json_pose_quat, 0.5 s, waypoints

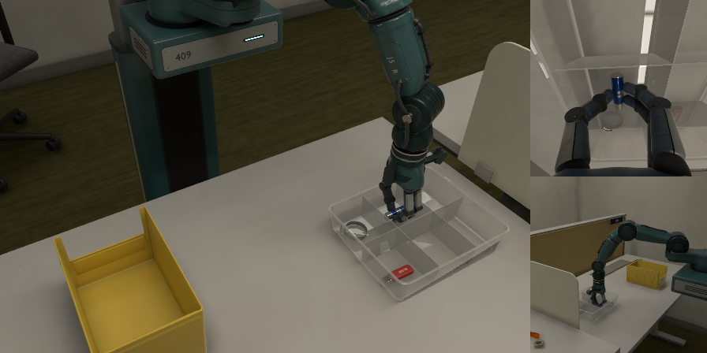R 532 203 36, 0 0 -100, 100 0 0, 10, tips 0 -13 121, 10 11 123, -10 11 123. Camera 1018 -356 707, -67 38 -64, 50 87 -1
{"arm": {"position": [0.532, 0.203, 0.036], "rotation": [0.000, 0.708, 0.706, 0.000], "gripper": 0.010, "thumb": [0.000, -0.013, 0.121], "index": [0.010, 0.011, 0.123], "middle": [-0.010, 0.011, 0.123]}}

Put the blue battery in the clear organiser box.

{"arm": {"position": [0.532, 0.203, 0.018], "rotation": [0.001, 0.708, 0.706, 0.001], "gripper": 0.000, "thumb": [0.000, -0.003, 0.117], "index": [0.010, 0.004, 0.120], "middle": [-0.010, 0.004, 0.120]}}
